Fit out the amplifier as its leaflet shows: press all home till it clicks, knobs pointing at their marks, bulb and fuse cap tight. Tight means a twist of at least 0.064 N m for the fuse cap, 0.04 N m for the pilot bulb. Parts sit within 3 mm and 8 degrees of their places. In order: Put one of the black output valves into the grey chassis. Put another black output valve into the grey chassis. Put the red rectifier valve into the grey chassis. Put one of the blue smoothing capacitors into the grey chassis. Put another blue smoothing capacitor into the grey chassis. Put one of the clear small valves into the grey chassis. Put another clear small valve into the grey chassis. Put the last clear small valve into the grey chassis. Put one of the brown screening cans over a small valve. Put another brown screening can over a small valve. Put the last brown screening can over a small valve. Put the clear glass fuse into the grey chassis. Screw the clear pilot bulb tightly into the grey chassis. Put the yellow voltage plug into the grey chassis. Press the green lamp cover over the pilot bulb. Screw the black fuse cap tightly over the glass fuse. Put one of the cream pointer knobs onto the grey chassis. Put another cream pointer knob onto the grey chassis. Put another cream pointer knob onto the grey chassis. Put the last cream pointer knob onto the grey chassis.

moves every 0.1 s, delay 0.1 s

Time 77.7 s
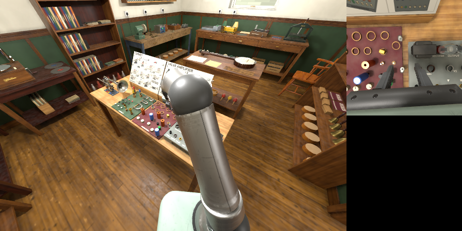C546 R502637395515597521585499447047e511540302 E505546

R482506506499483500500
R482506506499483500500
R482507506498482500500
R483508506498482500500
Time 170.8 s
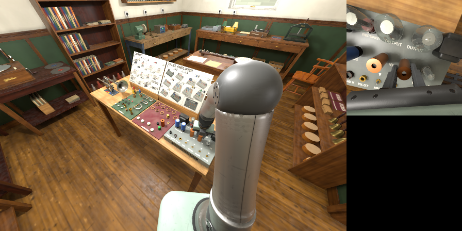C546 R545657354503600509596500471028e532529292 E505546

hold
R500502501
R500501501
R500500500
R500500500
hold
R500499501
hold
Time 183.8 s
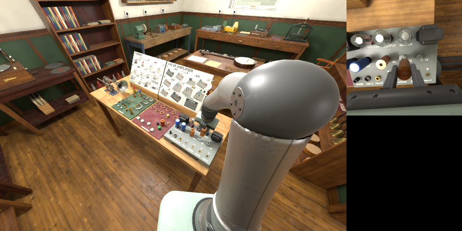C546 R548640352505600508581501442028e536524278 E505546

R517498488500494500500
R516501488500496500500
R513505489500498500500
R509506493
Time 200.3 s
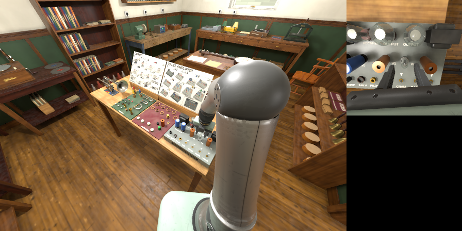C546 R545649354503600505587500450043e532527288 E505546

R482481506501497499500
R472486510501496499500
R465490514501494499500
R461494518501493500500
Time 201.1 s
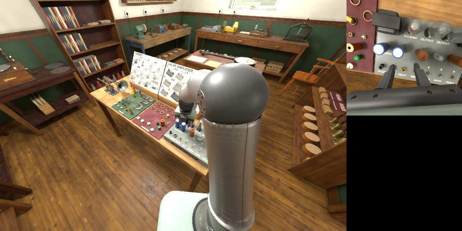C546 R518640366504600508593499464043e525528287 E505546

R462501526500495500500e478514518
R463502525501494500500
R465503524501494500500
R467508523500495501500
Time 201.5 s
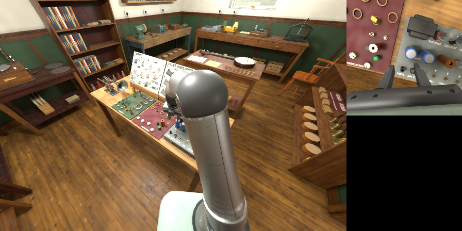C546 R501641378504600508596499472043e515534295 E505546

R469515524500495501500
R472521524500495500500
R476526522501496500500
R481529519
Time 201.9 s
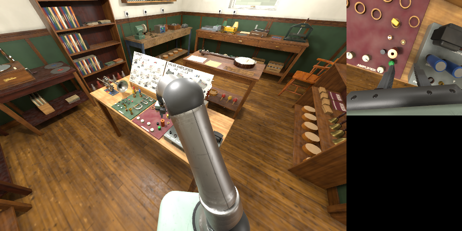C546 R487648388503600508598499479043e508543305 E505546

R486530515
R490528511500499500500
R495525506
R498521502
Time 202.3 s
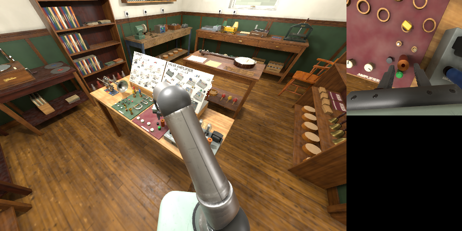C546 R482661394503600508598499481043e502554314 E505546

R499517500
R500514500
R501509500
R501504500
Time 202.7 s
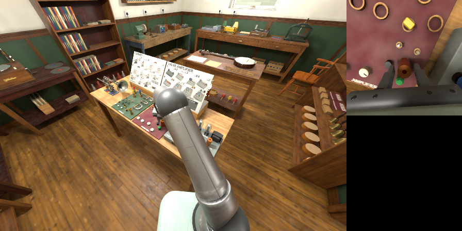C546 R481668394503600508598499481043e501558317 E505546

R500502500
hold
hold
hold
R500500500500500500492
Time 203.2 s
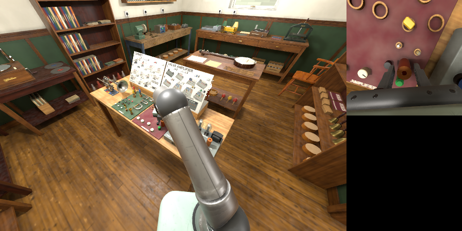C546 R481669394503600508598499481043e501558317 E505546

hold
R500500500500500500492
hold
R500500500500500500492
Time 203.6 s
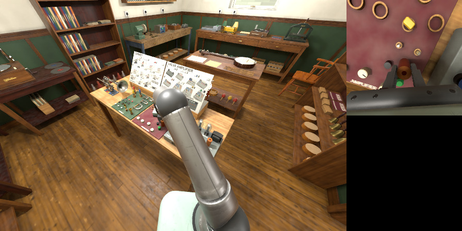C546 R481669394503600508598499481029e501558317 E505546

hold
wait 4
R500498500
R501494500
R501489500
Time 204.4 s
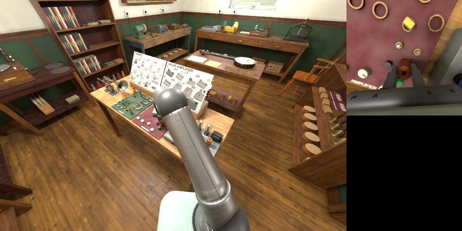C546 R481668394503600508598499481028e501558317 E505546

R501483499
R501475498500501501500
R503469495
R506465491500502500500
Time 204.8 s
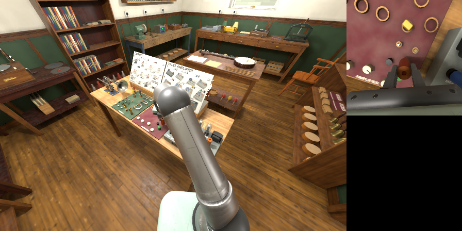C546 R482661394502600508598500480028e503554314 E505546

R508464485500502500500
R512467480500503500500
R517471478500504500500
R520475476500505500500
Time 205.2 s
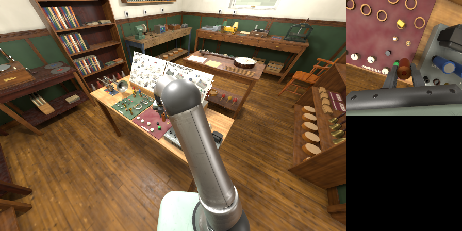C546 R486645387502600509597500477028e507544305 E505546

R524479475499505500500
R528485476499505500500
R532491477500506500500
R534495479500506500500
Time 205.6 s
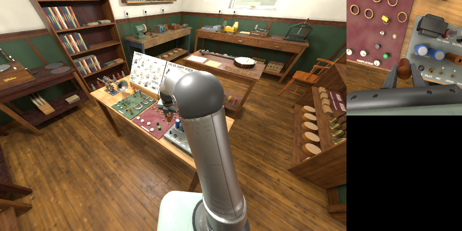C546 R496636377502600509595501469028e515534294 E505546

R536498480499506500500
R537500481499506499500
R538500480500506499500
R538499480500506500500
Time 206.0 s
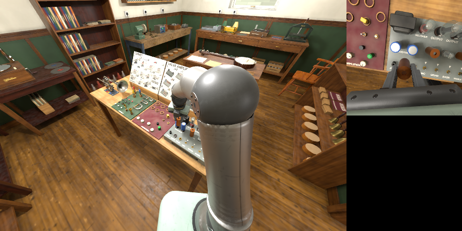C546 R512635368503600508592500461028e523528286 E505546

R538499481500506500500
R535500483500506500500
R533501484499505500500
R532501487499503500500
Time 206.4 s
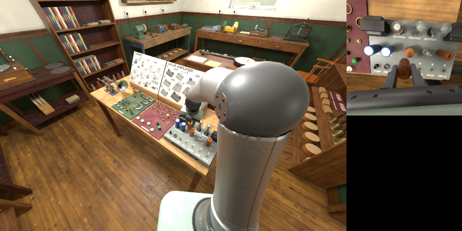C546 R529635359503600508588501452028e530524280 E505546

R529502490500502499500
R523504494500502499500
R518506496
R512507497500501500500
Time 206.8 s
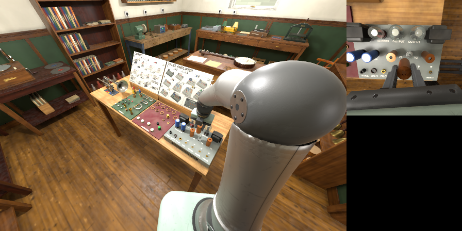C546 R541636355504600508586500449028e534523277 E505546

R507508498
R503509500
R501510500e494503507
R500511500
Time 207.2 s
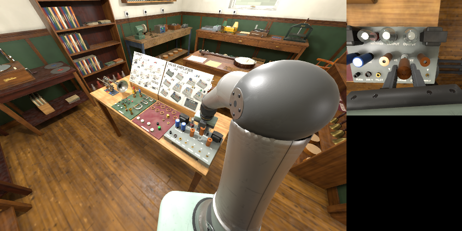C546 R545639354504600508585500448028e534524279 E505546

R500512500
R501512500
R500513500
R500514500
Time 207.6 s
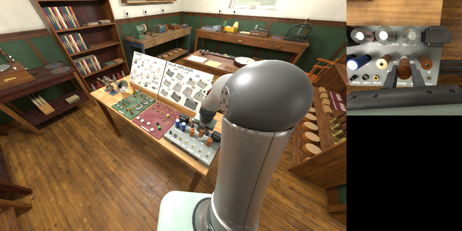C546 R545645354504600508585500448028e532525282 E505546

R500514501
R500512500
R500509500
R500506500
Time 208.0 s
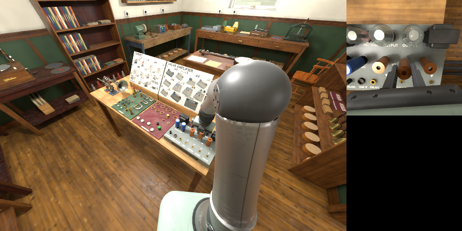C546 R545651354504600508585500448028e531527287 E505546

R500504500
hold
hold
R499500500
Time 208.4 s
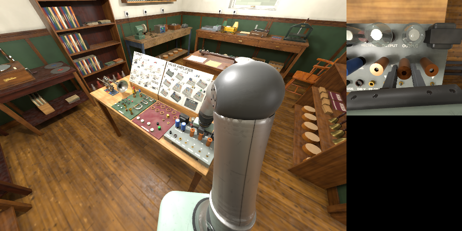C546 R545653354504600508585500448028e531528288 E505546

hold
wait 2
R500501500
hold
R499501500
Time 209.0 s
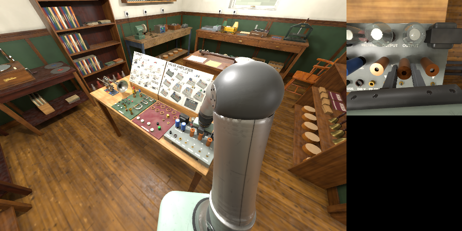C546 R545653354504600508585500448028e530528289 E505546

R499502500
R499503500
R500502500
R500502500
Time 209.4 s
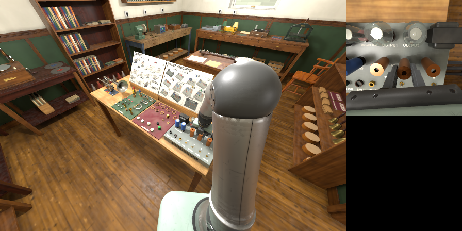C546 R545654354504600508585500448028e530528289 E505546

R500503500
R500504500
R500503500
R500502500
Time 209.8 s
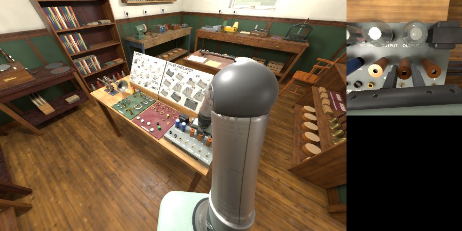C546 R545655354505600508585500448028e530528290 E505546

hold
R500501500
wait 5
R500501500
hold
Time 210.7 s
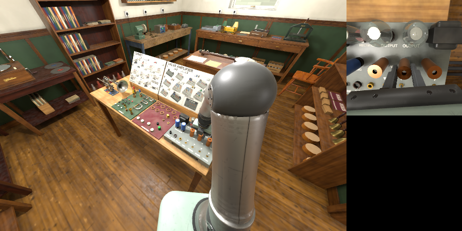C546 R545656354504600508585500448028e530529291 E505546

hold
R500500499
hold
R501500500
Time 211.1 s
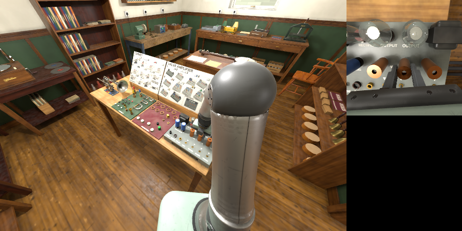C546 R545656354504600508585500448028e530529291 E505546

hold
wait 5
R499500500
R499501500
R500501500
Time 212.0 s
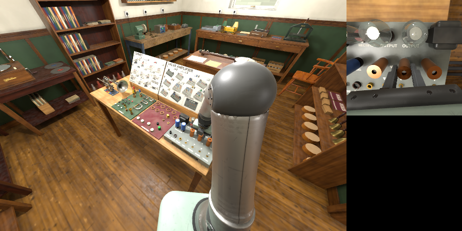C546 R545656354504600508585500448028e530529291 E505546

R501501500
hold
R500501500
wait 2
R500502500
